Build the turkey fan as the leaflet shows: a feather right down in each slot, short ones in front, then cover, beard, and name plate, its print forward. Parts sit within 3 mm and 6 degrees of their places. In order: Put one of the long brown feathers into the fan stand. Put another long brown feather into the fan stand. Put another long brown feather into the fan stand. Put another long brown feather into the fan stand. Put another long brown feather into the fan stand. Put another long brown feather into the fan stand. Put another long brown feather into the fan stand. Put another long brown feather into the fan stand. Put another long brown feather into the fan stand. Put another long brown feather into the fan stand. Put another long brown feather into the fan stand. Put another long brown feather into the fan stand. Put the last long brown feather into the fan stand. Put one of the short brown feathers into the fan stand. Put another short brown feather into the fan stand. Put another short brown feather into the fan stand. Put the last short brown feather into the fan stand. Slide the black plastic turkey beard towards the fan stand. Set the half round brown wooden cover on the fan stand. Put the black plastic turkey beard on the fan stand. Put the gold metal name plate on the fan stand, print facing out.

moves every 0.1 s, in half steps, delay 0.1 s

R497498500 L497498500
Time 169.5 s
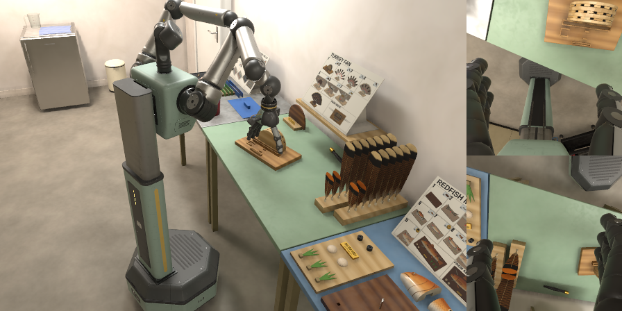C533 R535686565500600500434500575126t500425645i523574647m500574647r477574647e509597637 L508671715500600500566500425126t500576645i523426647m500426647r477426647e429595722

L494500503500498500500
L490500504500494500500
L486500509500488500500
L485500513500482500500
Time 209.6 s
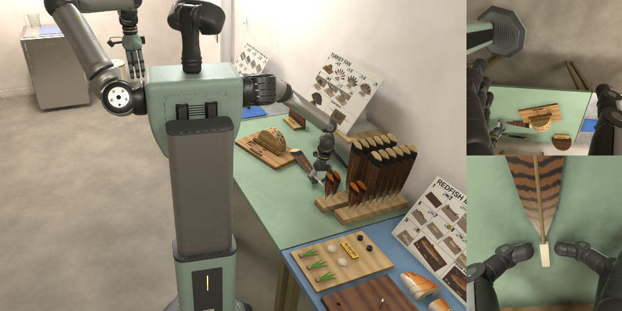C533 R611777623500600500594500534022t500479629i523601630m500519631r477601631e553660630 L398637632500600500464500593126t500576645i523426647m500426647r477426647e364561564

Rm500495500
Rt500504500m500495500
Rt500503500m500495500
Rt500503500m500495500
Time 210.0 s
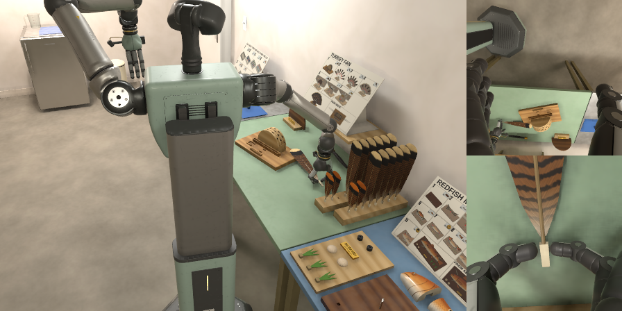C533 R611777623500600500594500534012t500484629i523601630m500513631r477600632e553660630 L398637632500600500464500593126t500576645i523426647m500426647r477426647e364561564

Rt500504500m500495500
Rt500504499m500495500
Rt500501498i500501499m500498498r500502498
Rt500502497i500498502m500495496r500499500
R499500499i500495504r500496503
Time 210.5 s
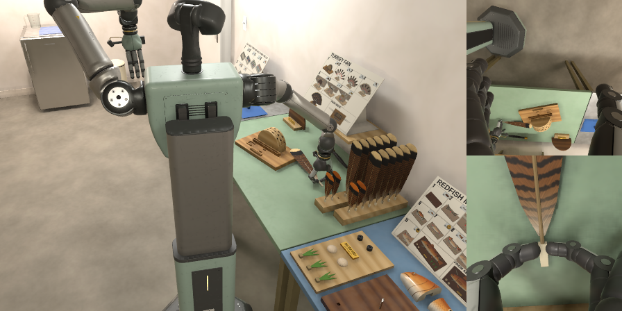C533 R611777623500600500594500534005t500486630i523601630m500509631r477600632e553660630 L398637632500600500464500593126t500576645i523426647m500426647r477426647e364561564

Rt500503498i500493505m500495497r500495504
R497500497i500494505m500495498r500496503
Ri500493505
R497500497500500500500r500497502
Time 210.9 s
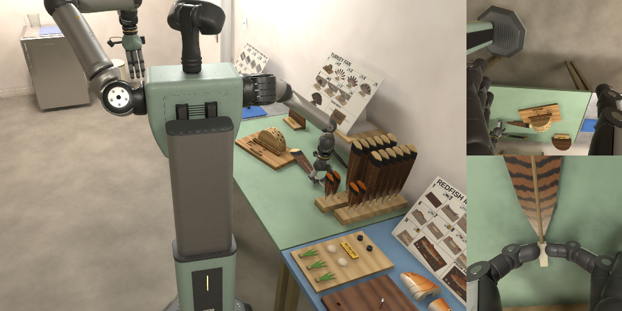C533 R611777623500600500594500535004t500486628i523596635m500508630r477595636e553660630 L398637632500600500464500593126t500576645i523426647m500426647r477426647e364560564

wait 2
Ri500495503r500498501
hold
Ri500494504
hold
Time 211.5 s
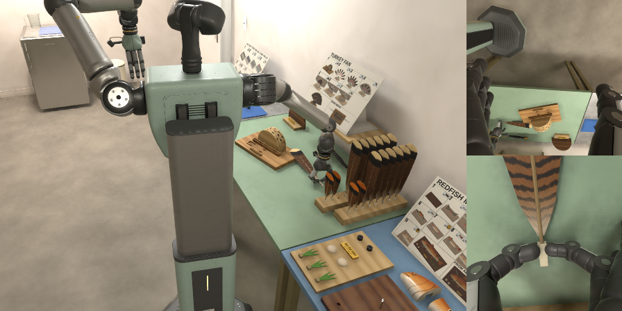C533 R611777623502600501594498535004t500486629i523592638m500508630r477592638e552660630 L398637632500600500464500593126t500576645i523426647m500426647r477426647e364561564

Ri500494504
hold
R497494497500500500500
R496490496500500503500
R494484497
R497480497499500504500
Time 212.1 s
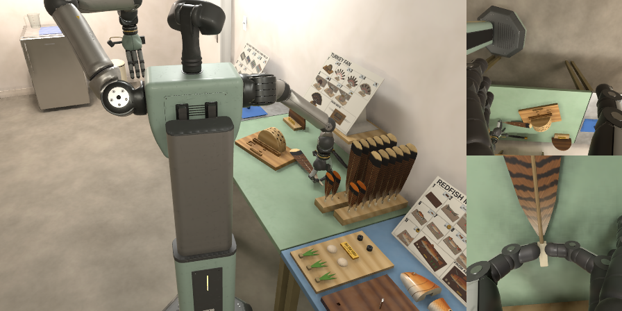C533 R611776623501600501594499535004t500486629i523587641m500508630r477588641e552659631 L398638632500600500464500593126t500576645i523426647m500426647r477426647e364561564

R500480497
R500480497
R499484499
R499490499
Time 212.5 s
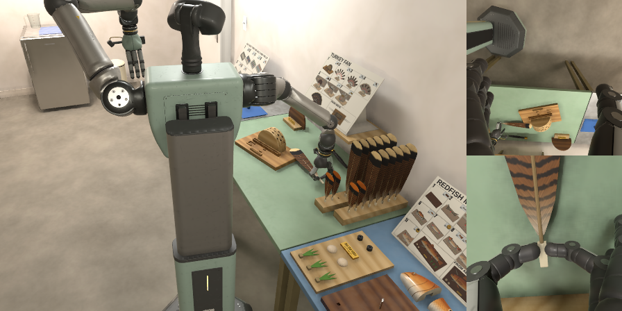C533 R611772623500600500594500535004t500486629i523586641m500508630r477586642e552657632 L398637632500600500464500593126t500576645i523426647m500426647r477426647e364560564

hold
hold
hold
R496490496504504499500
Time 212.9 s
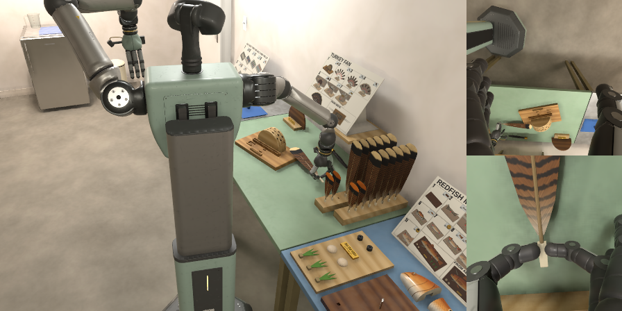C533 R611772623500600500594500535004t500486629i523586641m500508630r477586642e552657632 L398637632500600500464500593126t500576645i523426647m500426647r477426647e364560564

R494480494511508497500
R490470493520512494500
R486462495524516493500
R479460502527518493500
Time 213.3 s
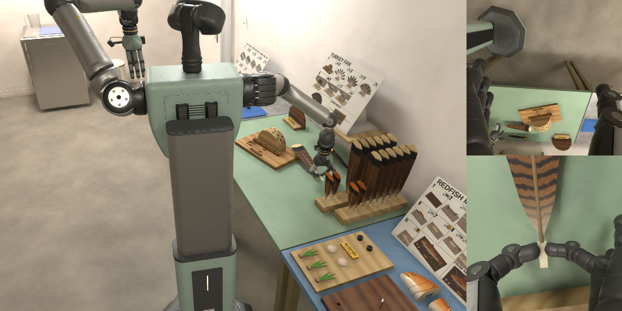C533 R609766623504599513596493526004t500486629i523586641m500508630r477586642e549652634 L398637632500600500464500593126t500576645i523426647m500426647r477426647e364561564

R470464510530518492500e485462516
R463470518531518491500
R459474525531518491500
R455474529531520491500
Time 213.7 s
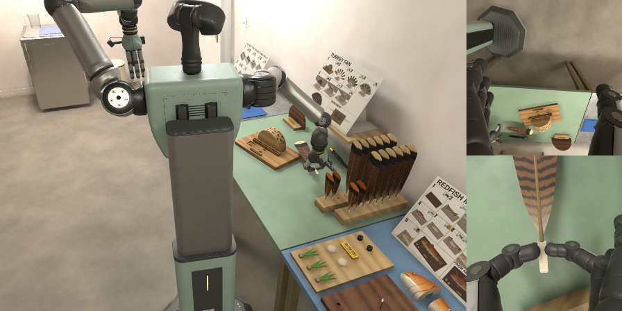C533 R602759627514593533598482510004t500486629i523586641m500508630r477586642e545645637 L398637632500600500464500593126t500576645i523426647m500426647r477426647e364561564

R457476530531520491500e441492512
R457474536530518492500e420504511
R457472544530518492500e417490511
R458468557531518491500e428462511
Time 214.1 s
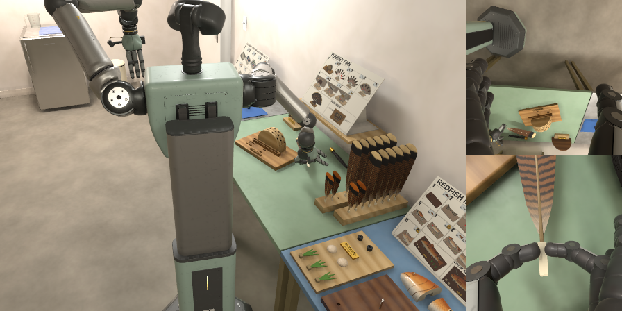C533 R594754636525583550597476491004t500486629i523586641m500508630r477586642e530643640 L398638632500600500464500593126t500576645i523426647m500426647r477426647e364561564

R460464564530518492500e446442509
R467466560524516493500e446454504
R475470551520514494500e414496494
R478472551517512494500e388528480
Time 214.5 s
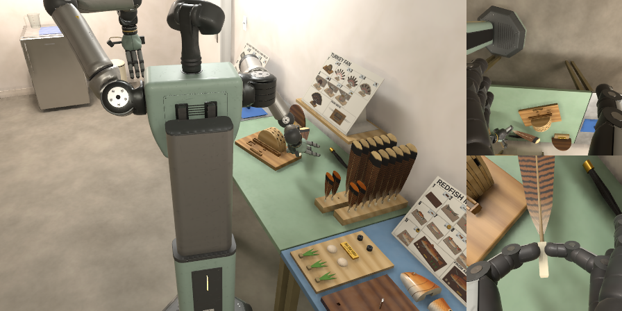C533 R586747650535571561594475476004t500486629i523586642m500508630r477586642e514637640 L398638632500600500464500593126t500576645i523426647m500426647r477426647e364561563

R474470558520512491500e386538471
R468462570525516491500e401528468
R467462571527518493500e420518470
R467462574527516493500e436508471
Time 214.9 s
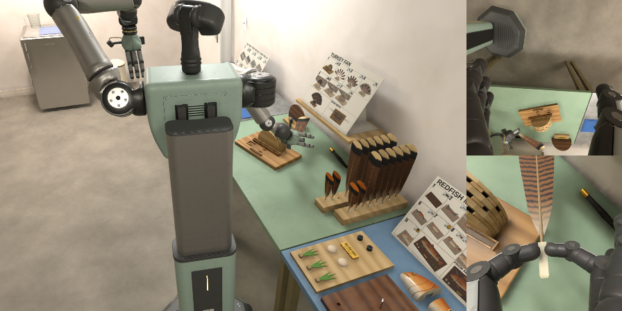C533 R581740662543561567590476464004t500486629i523586642m500508630r477586642e497642635 L397638632500600500464500593126t500576645i523426647m500426647r477426647e364561563

R469466575527516493500e449504475
R470466574525516491500e459502479
R466470573528518491500
R464476568530518492500e471518481
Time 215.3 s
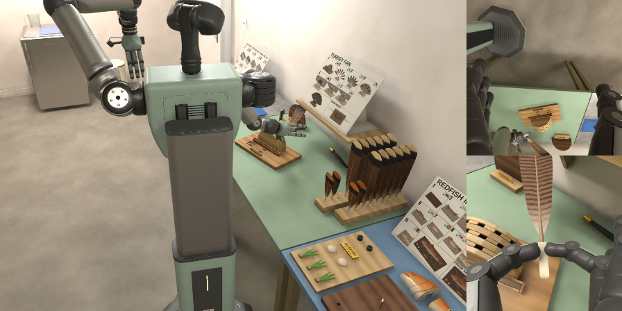C533 R573732681555543571583480448004t500486629i523586642m500508630r477586642e484643629 L397638632500600500464500593126t500576645i523426647m500426647r477426647e364561563

R464488563531520491500
R467498554531520491500t500502500m500496498r500506496
R470504546531520491500i500501499
R471510541530518490500i500502499r500507495e505570477
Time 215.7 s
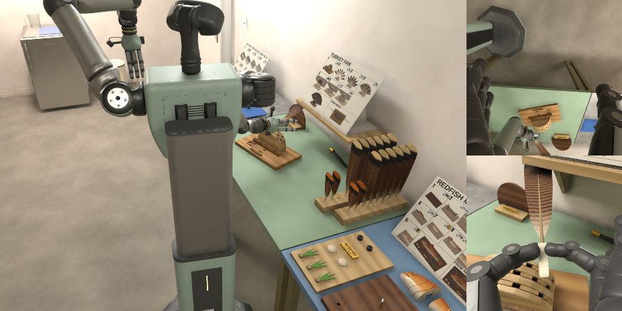C533 R567730692567526570574487434004t500486629i523586642m500508630r477587641e481648627 L397638632501600500464500593126t500576645i523426647m500426647r477426647e364561563

R472512537528516491500i500502498m500497498r500506495
R474510533527516493500i500503498r500506496e518576476
R485506524523512494500
R486506514514508497500
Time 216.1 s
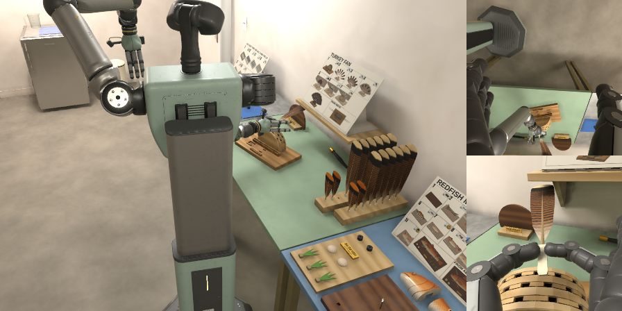C533 R561732700576507564564498424003t500486629i523588640m500508630r477591639e483662622 L397638632501600500464500593126t500576645i523426647m500426647r477426647e364561563

R494500506507504498500e508526489
hold
hold
hold
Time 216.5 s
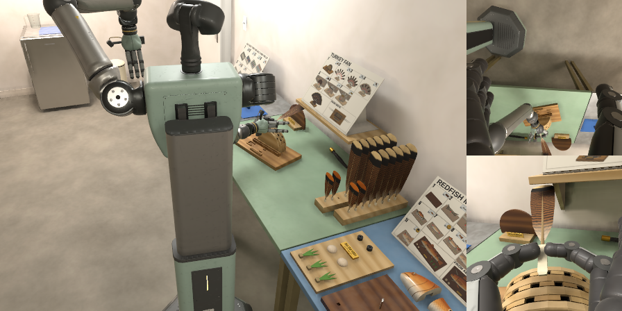C533 R560733702578504562562500422003t500486629i523589639m500508630r477594637e485668620 L397638632501600500464500593126t500576645i523426647m500426647r477426647e364560563

hold
hold
R504498499
R506498500i500501499r500502498
hold
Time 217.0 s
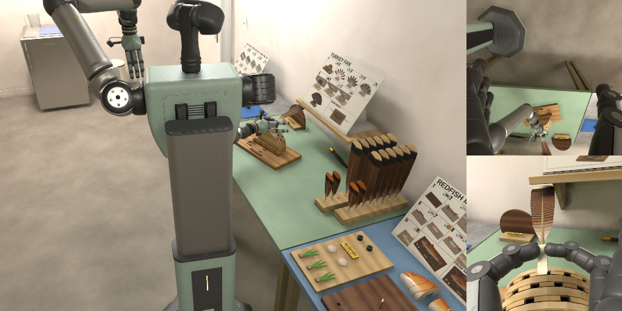C533 R560733702578504563563500422003t500486629i523589639m500508630r477594637e485668620 L397638632501600500464500593126t500576645i523426647m500426647r477426647e364560563

hold
hold
hold
Re517498511
Re524494518
